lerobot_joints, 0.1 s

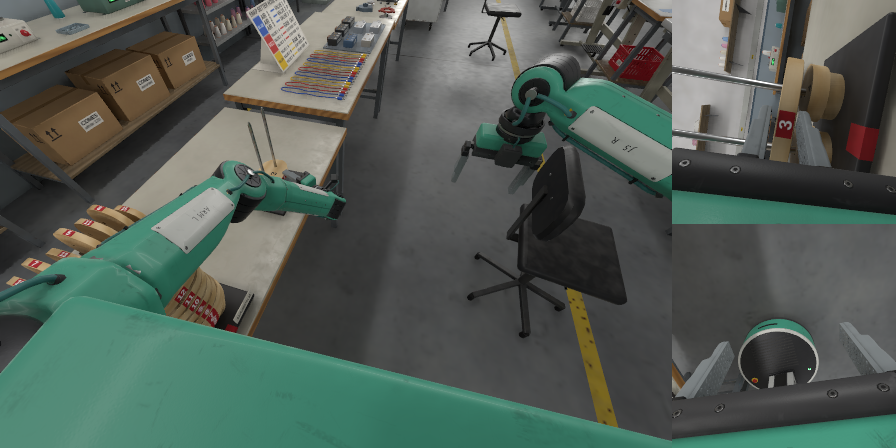R joints 83 41 -75 98 -94 100 -120, 611 -210 1054, 0 0 -100, -9 -100 0, 110. L joints 69 9 -130 45 -157 98 45, 761 334 822, 46 89 1, 0 1 -100, 26. Torso joints 674. Base. Camera 130 16 1457, 59 13 -80, 22 -98 0
{"right_j1.pos": 82.7, "right_j2.pos": 41.2, "right_j3.pos": -75.3, "right_j4.pos": 97.6, "right_j5.pos": -94.1, "right_j6.pos": 100.2, "right_j7.pos": -119.8, "right_grip.pos": 100, "left_j1.pos": 69.0, "left_j2.pos": 8.7, "left_j3.pos": -129.5, "left_j4.pos": 45.0, "left_j5.pos": -157.1, "left_j6.pos": 97.6, "left_j7.pos": 44.9, "left_grip.pos": 24, "t1.pos": 674.0, "forward.pos": 0.0, "left.pos": 0.0, "turn_left.pos": 0.0}

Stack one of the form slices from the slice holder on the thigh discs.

{"right_j1.pos": 82.7, "right_j2.pos": 41.1, "right_j3.pos": -75.3, "right_j4.pos": 97.6, "right_j5.pos": -94.2, "right_j6.pos": 100.2, "right_j7.pos": -119.7, "right_grip.pos": 100, "left_j1.pos": 69.0, "left_j2.pos": 7.2, "left_j3.pos": -129.2, "left_j4.pos": 45.3, "left_j5.pos": -156.7, "left_j6.pos": 99.3, "left_j7.pos": 44.6, "left_grip.pos": 23, "t1.pos": 674.1, "forward.pos": 0.0, "left.pos": 0.0, "turn_left.pos": 0.0}
